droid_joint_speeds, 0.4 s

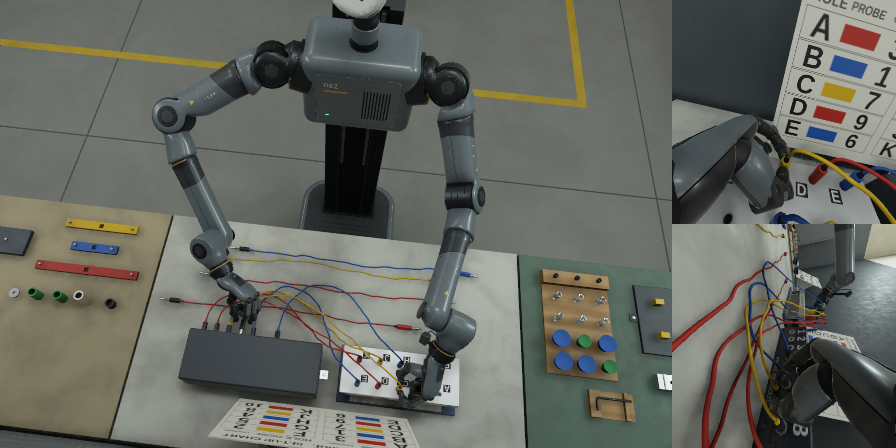R joints 32 67 -66 93 19 6 -7, 630 -238 47, 73 0 -69, 15 98 15, 11, tips 16 27 123, 25 66 125, 6 44 75, -13 40 67. L joints 39 25 -17 64 47 -48 51, 767 188 101, 16 -71 -68, -92 -36 17, 1, tips 16 -33 107, 25 -57 109, 6 -45 63, -14 -43 56. Torso joints 730. Base. Camera 965 22 1394, -44 -3 -90, -12 99 3

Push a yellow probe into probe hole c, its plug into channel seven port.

[0.01, -0.02, -0.01, -0.03, 0.00, 0.00, 0.00, 0.89, 0.000, 0.000, 0.000, 0.000, 0.000, 0.000, 0.000, 0.000, 0.000, 0.000, 0.000, 0.000, 0.00, 0.00, 0.00, 0.00, 0.00, 0.00, 0.00, 1.00, 0.000, 0.000, 0.000, 0.000, 0.000, 0.000, 0.000, 0.000, 0.000, 0.000, 0.000, 0.000, 0.000, 0.000, 0.000, 0.000]
